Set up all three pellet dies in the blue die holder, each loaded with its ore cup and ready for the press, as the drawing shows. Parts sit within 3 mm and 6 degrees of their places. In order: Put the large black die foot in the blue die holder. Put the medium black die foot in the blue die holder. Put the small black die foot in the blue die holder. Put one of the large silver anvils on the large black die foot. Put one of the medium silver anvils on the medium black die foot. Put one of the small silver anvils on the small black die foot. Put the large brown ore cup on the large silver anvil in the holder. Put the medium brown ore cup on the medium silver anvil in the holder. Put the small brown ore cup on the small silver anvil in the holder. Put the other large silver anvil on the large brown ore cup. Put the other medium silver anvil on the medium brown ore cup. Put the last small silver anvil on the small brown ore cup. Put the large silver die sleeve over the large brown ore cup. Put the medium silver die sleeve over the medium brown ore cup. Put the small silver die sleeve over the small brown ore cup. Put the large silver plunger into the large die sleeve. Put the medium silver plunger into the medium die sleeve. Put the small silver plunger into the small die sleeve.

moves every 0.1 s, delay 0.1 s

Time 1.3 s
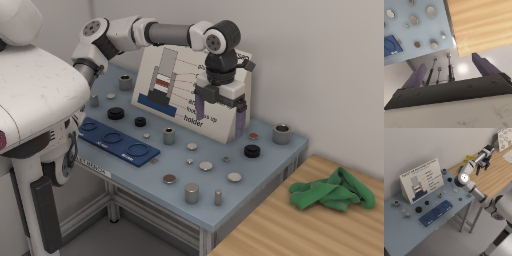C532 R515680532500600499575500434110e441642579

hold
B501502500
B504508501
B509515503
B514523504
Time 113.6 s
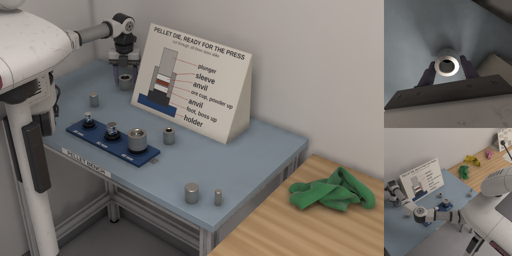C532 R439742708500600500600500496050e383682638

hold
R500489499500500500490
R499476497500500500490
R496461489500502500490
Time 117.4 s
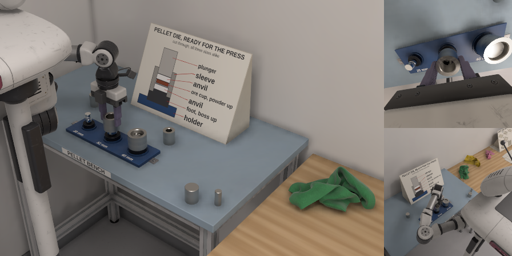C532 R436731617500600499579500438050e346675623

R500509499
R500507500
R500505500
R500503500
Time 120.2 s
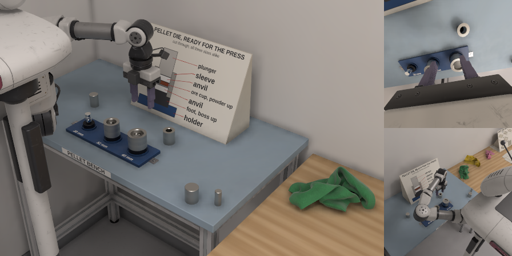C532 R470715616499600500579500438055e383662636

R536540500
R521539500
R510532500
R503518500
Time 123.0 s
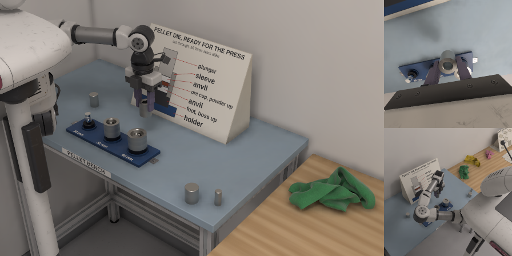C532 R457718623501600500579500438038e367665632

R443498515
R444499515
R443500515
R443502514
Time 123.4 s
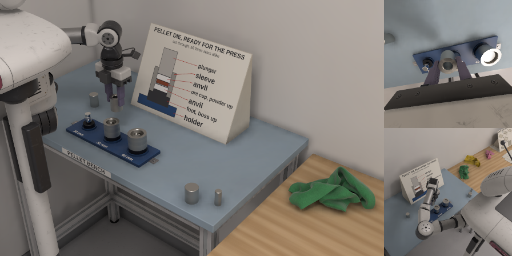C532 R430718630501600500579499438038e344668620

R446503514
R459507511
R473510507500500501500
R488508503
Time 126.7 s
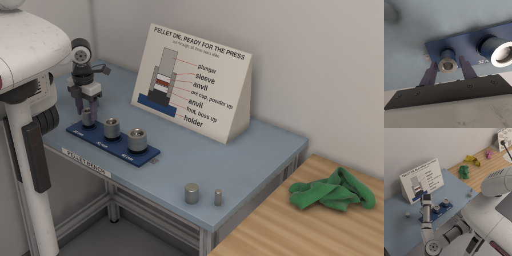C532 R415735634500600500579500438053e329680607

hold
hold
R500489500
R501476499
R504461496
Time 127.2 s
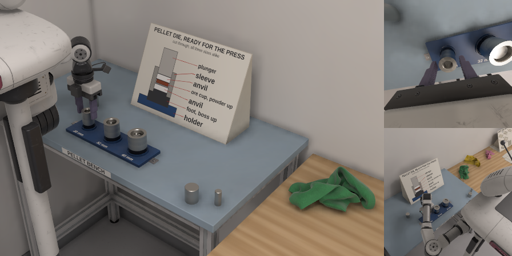C532 R415730634500600500579500438053e329678607

R508454491500500500503
R518457482
R527468473
R534483465
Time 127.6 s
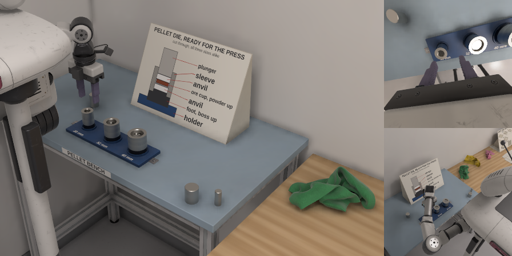C532 R421713627500600501579500438056e334668611

R538494461
R539499459
R539500459
R539500459499500499500
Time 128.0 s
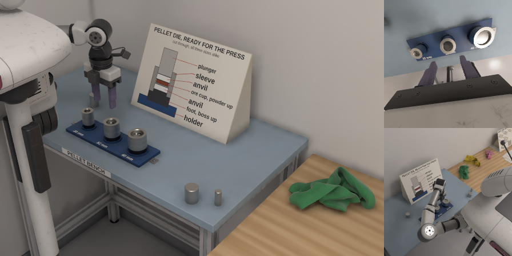C532 R437712610499600501579501438056e348660621

R540500459
R540500459e553479520
R540501459e557477516
R539501459500500499500e563490516
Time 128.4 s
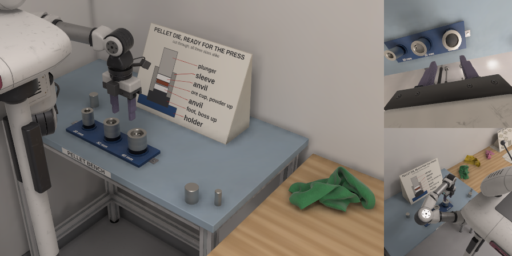C532 R455712591499600500579501438056e371652630

R540500459e568501516
R540500459e571507513
R539500459e572507507
R538501459
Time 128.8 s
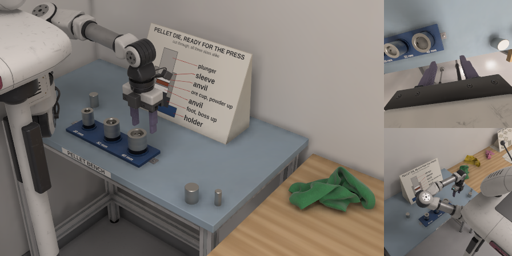C532 R469712576500600500579501438056e401653634

R539501459
R539502459e567507488
R538504459e565513485
R537511461
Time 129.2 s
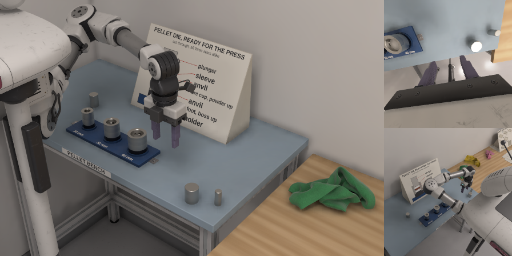C532 R485713559499600500579501438056e429654629

R535517463
R529529469
R523539477
R514538487
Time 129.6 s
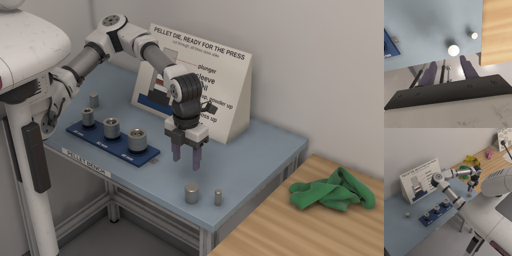C532 R497724546499600500579501438056e448658620

R506530494
R501516499
hold
R500500501500500499500
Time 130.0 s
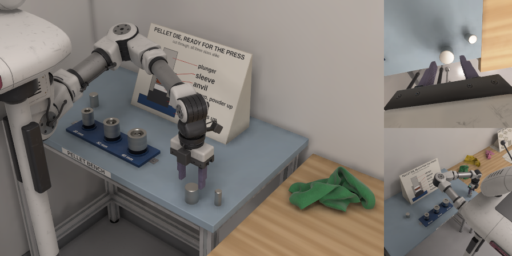C532 R498732544499600500579500438056e451661619

R500500501
hold
hold
hold
R500512501
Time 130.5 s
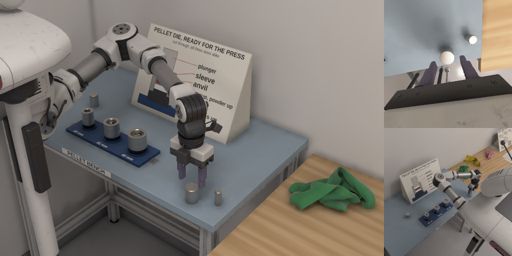C532 R498732544500600500579500438056e451661619

R499523502
R499522501
R500514501
R500509500
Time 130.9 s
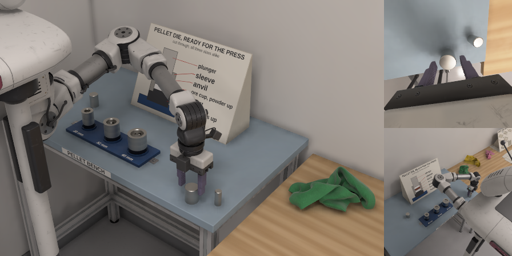C532 R498739545500600500579500438056e452665620

R500506500500500500476
R500504500
hold
R500501500
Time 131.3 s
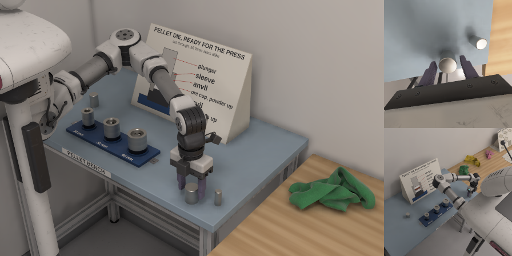C532 R498741544500600500579500438056e452666620

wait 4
R500500500500500500492
hold
hold
R500488500500500500490
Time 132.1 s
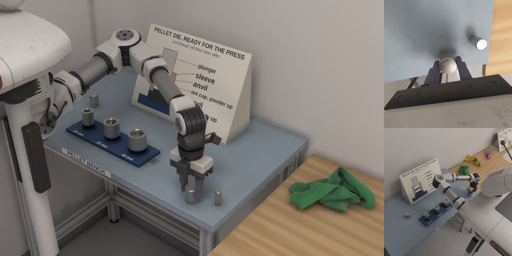C532 R498741545500600500579500438038e452666620

R498475502
R493460509
R487452517
R479457528
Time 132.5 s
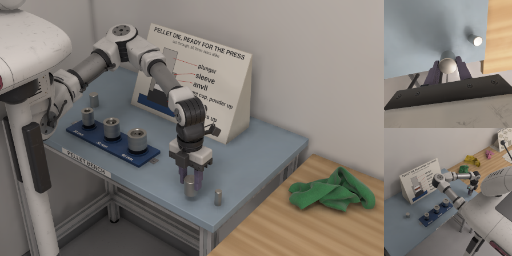C532 R496727548500600500579500438038e445659622

R472469537
R468481543
R466489546
R465495547500500501500
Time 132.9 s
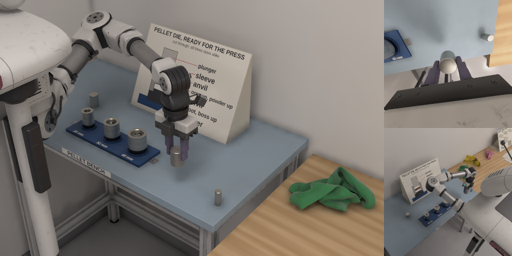C532 R483718565501600500579499438038e423656632

R464498547
R464500547
R465500547
R465499547
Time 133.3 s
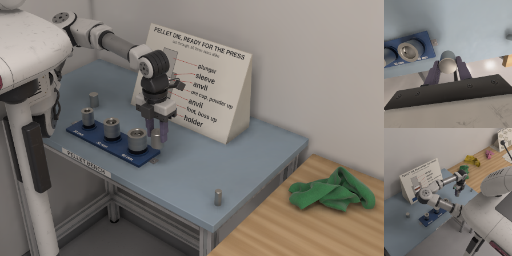C532 R470718582500600500579500438038e395661637

R466499545
R473501535
R482504524
R491503512
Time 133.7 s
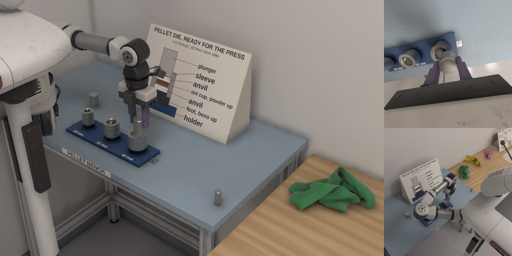C532 R458719599501600500579499438038e375666635

hold
hold
hold
hold
hold
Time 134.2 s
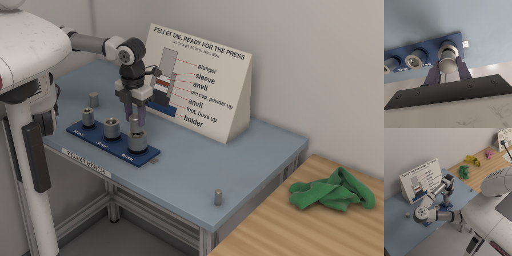C532 R457720600500600500579500438038e374667635

hold
R500502499
R501505499
R501506499
R500506500
R499505500
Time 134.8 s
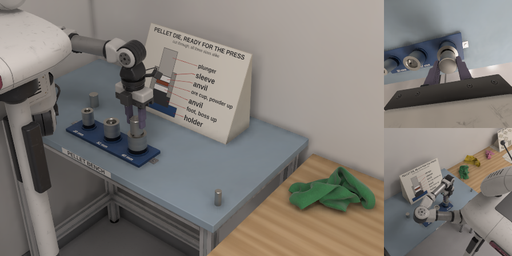C532 R457722600501600500579500438038e374668635

R499505500
R500504500
R500505499
R500503499
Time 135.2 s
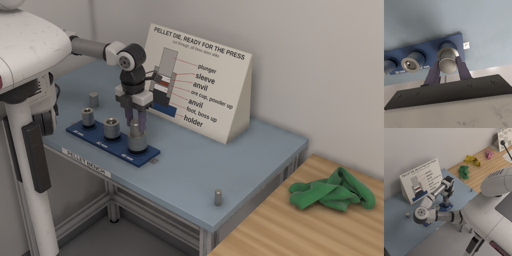C532 R457725600501600500579500438038e374669635

R500502499
R500501499
hold
hold
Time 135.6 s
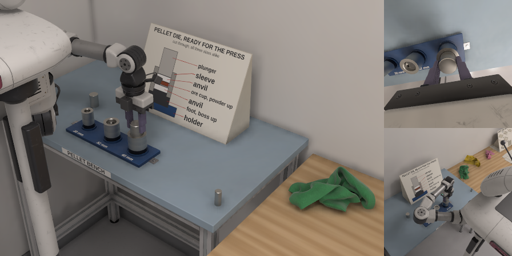C532 R457725600501600500579500438038e374669635

R500502499499500501514
hold
hold
R499502499500500500500
hold
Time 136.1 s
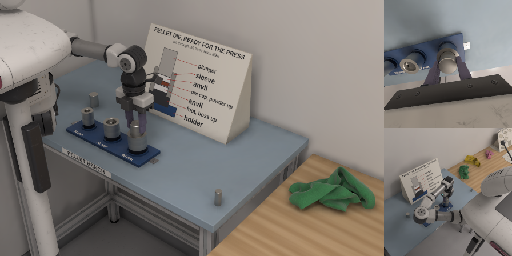C532 R457726600500600500579500438052e374669635

R500500500
hold
hold
R500487501
R499473502
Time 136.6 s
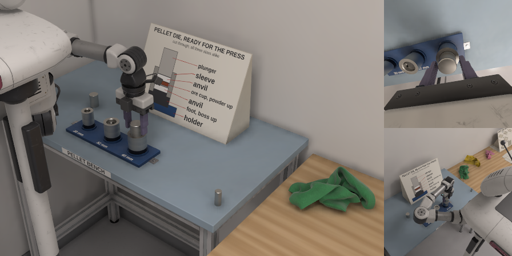C532 R457726600500600500579500438052e374669635

R496459506500499500500
R491453514500498500494
R483461527499497500500
R476476540499495500500e464492484
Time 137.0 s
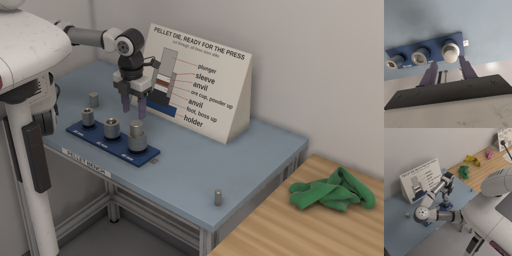C532 R455709604500600500580500440052e368662632

R471489548500494500500e459490479
R469496550500494501500e463497481
R468500550500494501500e469504484
R469501551500494501500e473494482
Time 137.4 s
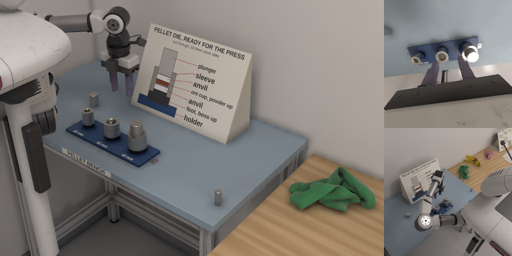C532 R441704626500600499585499447046e353661624

R469501551501494501500e477490482
R469500550501494500500
R469500550501493500500
R469501550501493500500
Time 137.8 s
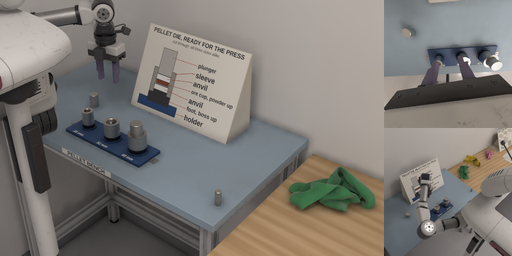C532 R430704645501600499589499454046e345661619

R470501550500494501500
R471504549500494501500
R475519542501495501500
R480536533501496500500
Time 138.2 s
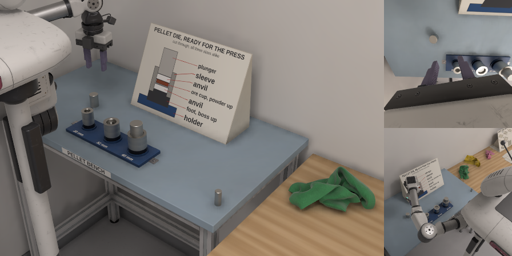C532 R417707668500600499593500463046e344664619

R487549522
R493554513501498500500
R497547505
R499535502
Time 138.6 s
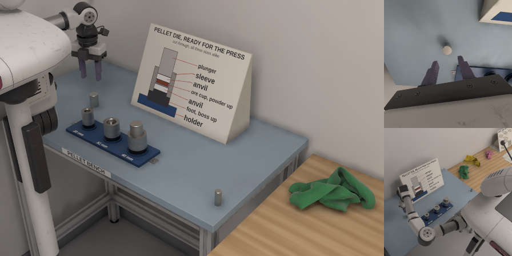C532 R413727674501600500594499466046e342674620

R500518500
hold
R500500500
R500500500
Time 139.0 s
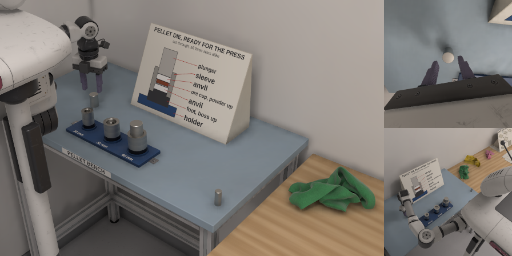C532 R413732674501600500594500466046e342677620

hold
hold
R501511501
R502521501
R502521501
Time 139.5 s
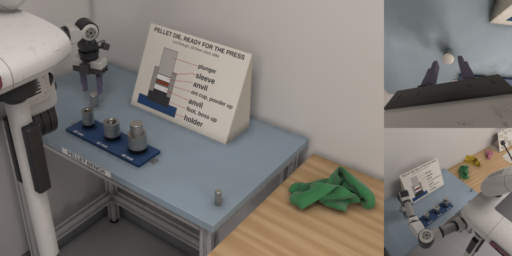C532 R414736675501600500594499466046e342679620

R501514500
R500508500
R500505500500500501477
R500503500
